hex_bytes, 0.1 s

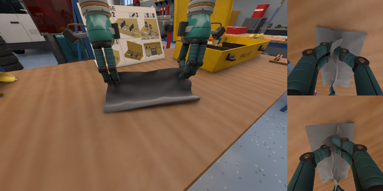R 132 135 286, -5 98 -21, 15 -20 -97, 0, tips 0 -7 145, 12 1 146, -12 2 147. L -90 138 255, 10 98 -19, -13 20 97, 0, tips 0 6 146, 12 -4 147, -12 -4 147. Base. Head -8 38. Camera 1052, 0 62 79, 100 0 0

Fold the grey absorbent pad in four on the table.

80B7B58447EB808802FFF80080080080080080080080080080D85383D80C80D7FDFFF800800800800800800800800800800800800800800
